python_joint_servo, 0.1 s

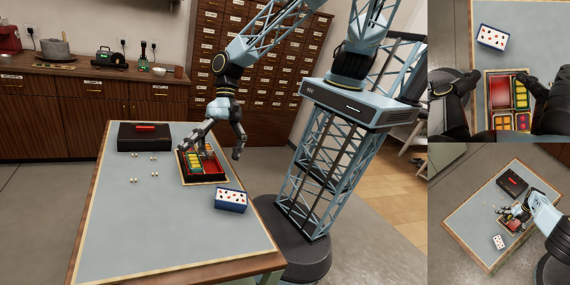R joints -33 53 -47 119 91 62 -61, 660 79 121, 16 46 -87, 96 -27 4, 75, tips 0 -51 176, 30 123 159, 0 48 178, -30 125 157. Torso joints 651. Camera 1006 586 497, -46 -74 -49, -88 44 16
arm.servo_j([-0.571, 0.925, -0.816, 2.082, 1.586, 1.077, -1.066])
arm.gripper.move(0.075)
arm.move_thumb(0.000, -0.051, 0.176)
arm.move_index(0.030, 0.123, 0.159)
arm.move_middle(0.000, 0.048, 0.178)
arm.move_ring(-0.030, 0.125, 0.157)
torso.move(0.651)

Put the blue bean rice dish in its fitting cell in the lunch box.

arm.servo_j([-0.571, 0.943, -0.808, 2.017, 1.490, 1.124, -1.120])
arm.gripper.move(0.076)
arm.move_index(0.030, 0.125, 0.156)
torso.move(0.650)
